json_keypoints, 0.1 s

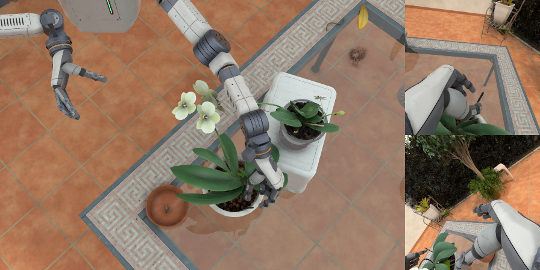R 422 29 462, 52 81 -27, 82 -56 -10, 96, tips 15 -12 123, 21 106 124, 4 106 125, -13 107 122, -28 104 102. L 669 466 335, 53 -37 -76, -45 -88 11, 13, tips 15 -27 124, 15 -66 126, 7 -43 74, -10 -41 66, -21 -39 59. Camera 874 323 1379, -35 0 -94, 0 100 0
{"right": {"points": [359.4, -68.1, 494.0, 374.4, 61.7, 467.8, 469.6, -3.5, 456.0], "thumb": [14.9, -11.9, 123.1], "index": [21.1, 105.6, 124.2], "middle": [3.9, 106.2, 125.3], "ring": [-12.6, 106.7, 121.6], "little": [-28.2, 104.3, 102.2]}, "left": {"points": [605.8, 510.6, 426.3, 661.8, 451.6, 336.5, 676.8, 480.8, 332.8], "thumb": [14.6, -26.5, 124.3], "index": [15.0, -66.3, 125.8], "middle": [6.7, -43.0, 73.7], "ring": [-9.8, -40.5, 66.3], "little": [-21.3, -39.0, 59.5]}}

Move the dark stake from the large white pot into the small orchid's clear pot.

{"right": {"points": [359.3, -68.2, 494.0, 374.3, 61.7, 467.8, 469.5, -3.5, 456.0]}, "left": {"points": [612.6, 505.6, 413.7, 669.9, 449.1, 323.6, 682.4, 473.5, 320.4], "thumb": [15.7, -31.4, 123.8], "index": [16.0, -60.4, 124.3], "middle": [6.6, -43.6, 72.8], "ring": [-9.9, -40.6, 65.3], "little": [-20.7, -39.1, 58.6]}}
